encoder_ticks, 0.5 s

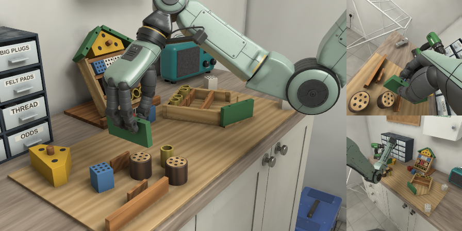R joints -25 23 101 33 -102 -50, 519 333 151, 1 1 -100, 4 100 1, 9, tips 19 41 149, 32 68 150, 8 69 150, -13 50 70. Torso joints 780. Base. Camera 4 805 469, 60 -69 -40, -76 -65 0
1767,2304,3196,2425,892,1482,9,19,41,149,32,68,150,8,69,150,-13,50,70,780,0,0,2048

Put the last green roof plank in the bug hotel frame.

1914,2238,3299,2456,827,1455,0,23,59,143,29,58,146,7,62,146,-13,51,67,780,0,0,2048
